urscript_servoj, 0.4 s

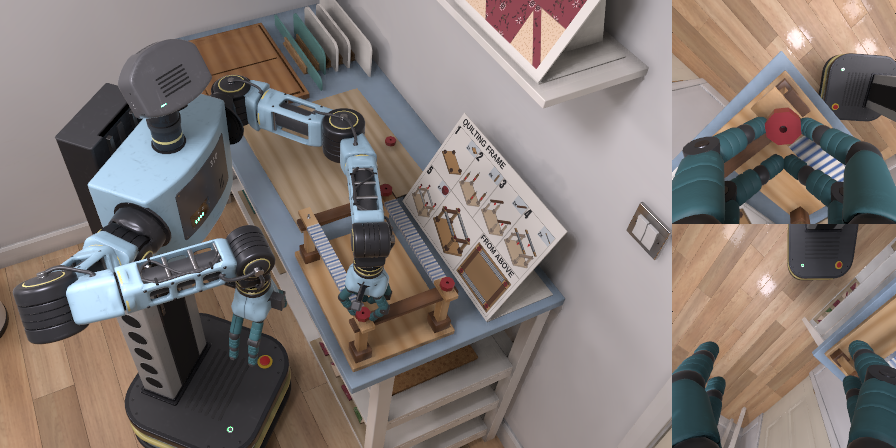R joints -12 125 35 123 128 -87 -44, 360 -251 1137, 0 0 -100, 0 100 0, 112, tips 19 -66 131, 19 66 131, -19 66 131, -19 -66 131. L joints 92 1 -87 66 91 -93 68, 501 -51 1006, 0 0 -100, -100 -6 0, 24, tips 19 19 131, 19 -21 131, -19 -7 126, -19 7 126. Torso joints 711. Base. Camera 732 -858 2259, -23 61 -76, 93 36 1
servoj([-0.2104, 2.1735, 0.6026, 2.1383, 2.2417, -1.5114, -0.7750]) # right
rq_move(0) # right
set_thumb([0.019, -0.066, 0.131]) # right
set_index([0.019, 0.066, 0.131]) # right
set_middle([-0.019, 0.066, 0.131]) # right
set_ring([-0.019, -0.066, 0.131]) # right
servoj([1.6053, 0.0167, -1.5224, 1.1502, 1.5798, -1.6277, 1.1941]) # left
rq_move(200) # left
set_thumb([0.019, 0.019, 0.131]) # left
set_index([0.019, -0.021, 0.131]) # left
set_middle([-0.019, -0.007, 0.126]) # left
set_ring([-0.019, 0.007, 0.126]) # left
set_torso([0.711])
set_base([0.000, 0.000, 0.0000])

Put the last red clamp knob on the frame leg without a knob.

servoj([-0.2090, 2.1728, 0.6031, 2.1359, 2.2431, -1.5146, -0.7769]) # right
servoj([1.6167, -0.0638, -1.5315, 0.9880, 1.5912, -1.6215, 0.0223]) # left
rq_move(233) # left
set_thumb([0.019, 0.015, 0.130]) # left
set_index([0.019, -0.014, 0.129]) # left
set_middle([-0.019, -0.016, 0.129]) # left
set_ring([-0.019, 0.015, 0.129]) # left
set_torso([0.710])
set_base([0.000, 0.000, -0.0002])
